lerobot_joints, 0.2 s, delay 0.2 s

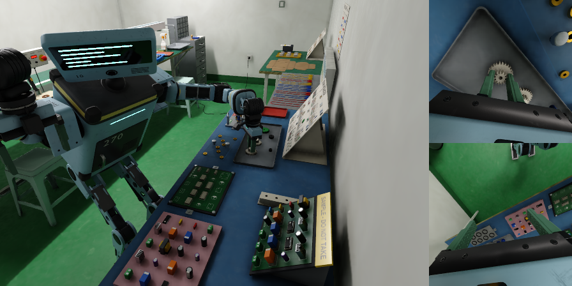R joints 29 123 32 104 130 -105 30, 378 -395 345, 0 0 -100, 0 100 0, 110. L joints 101 58 -64 95 -101 98 -95, 537 373 31, 0 0 -100, -78 63 0, 26. Torso joints 329. Base. Camera 1027 -575 682, -51 69 -51, 81 59 -2
{"right_j1.pos": 29.0, "right_j2.pos": 123.4, "right_j3.pos": 32.2, "right_j4.pos": 103.7, "right_j5.pos": 130.4, "right_j6.pos": -104.6, "right_j7.pos": 29.9, "right_grip.pos": 100, "left_j1.pos": 100.9, "left_j2.pos": 57.9, "left_j3.pos": -64.4, "left_j4.pos": 95.3, "left_j5.pos": -100.7, "left_j6.pos": 98.2, "left_j7.pos": -94.9, "left_grip.pos": 24, "t1.pos": 329.2, "forward.pos": 0.0, "left.pos": 0.0, "turn_left.pos": 0.0}

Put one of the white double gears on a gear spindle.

{"right_j1.pos": 29.1, "right_j2.pos": 123.4, "right_j3.pos": 32.2, "right_j4.pos": 103.8, "right_j5.pos": 130.4, "right_j6.pos": -104.6, "right_j7.pos": 29.9, "right_grip.pos": 100, "left_j1.pos": 104.5, "left_j2.pos": 57.8, "left_j3.pos": -62.8, "left_j4.pos": 95.5, "left_j5.pos": -98.6, "left_j6.pos": 102.8, "left_j7.pos": -94.5, "left_grip.pos": 0, "t1.pos": 329.2, "forward.pos": 0.0, "left.pos": 0.0, "turn_left.pos": 0.0}
